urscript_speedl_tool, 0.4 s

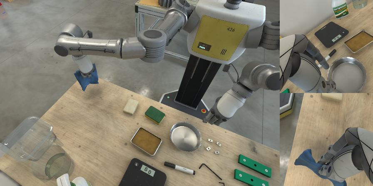R -282 601 598, -37 82 44, 52 57 -63, 0, tips 17 42 135, 26 55 136, 7 56 135, -11 52 132. L 283 565 303, -14 99 10, 63 0 78, 17, tips 15 -28 134, 16 -74 136, 7 -47 80, -11 -43 71. Camera 759, 1 80 60, 100 -1 0

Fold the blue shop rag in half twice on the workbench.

speedl(in_tool([-0.001, 0.001, -0.004, 0.00, 0.00, 0.00]), a=5) # right
rq_move(255) # right
set_thumb([0.000, 0.000, 0.000]) # right
set_index([0.000, 0.000, 0.000]) # right
set_middle([0.000, 0.000, 0.000]) # right
set_ring([0.000, 0.000, 0.000]) # right
speedl(in_tool([0.000, 0.000, 0.000, 0.00, 0.00, 0.00]), a=5) # left
rq_move(214) # left
set_thumb([0.000, 0.000, 0.000]) # left
set_index([0.000, 0.000, 0.000]) # left
set_middle([0.000, 0.000, 0.000]) # left
set_ring([0.000, 0.000, 0.000]) # left
